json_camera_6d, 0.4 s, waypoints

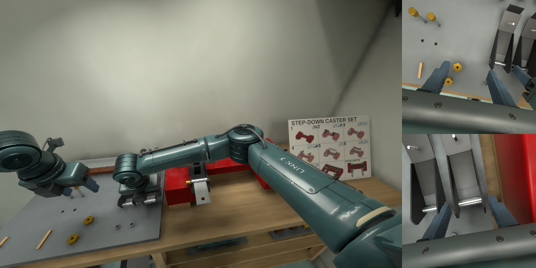R -193 224 494, -5 66 75, 98 -10 15, 66. L -364 170 408, -6 66 75, 99 -8 15, 66. Base. Head -15 31. Camera 519, 0 -86 -52
{"right": {"position": [-0.193, 0.224, 0.494], "rotation": [-0.171, -0.744, 0.646, 0.984, -0.096, 0.151], "gripper": 0.066}, "left": {"position": [-0.364, 0.170, 0.408], "rotation": [-0.158, -0.744, 0.649, 0.986, -0.082, 0.146], "gripper": 0.066}, "base": [0.000, 0.000, 0.000], "head": [-0.269, 0.541]}

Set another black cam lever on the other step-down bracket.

{"right": {"position": [-0.193, 0.234, 0.506], "rotation": [-0.179, -0.739, 0.650, 0.982, -0.099, 0.158], "gripper": 0.026}, "left": {"position": [-0.364, 0.170, 0.408], "rotation": [-0.158, -0.744, 0.649, 0.986, -0.082, 0.146], "gripper": 0.066}, "base": [0.000, 0.000, 0.000], "head": [-0.268, 0.542]}
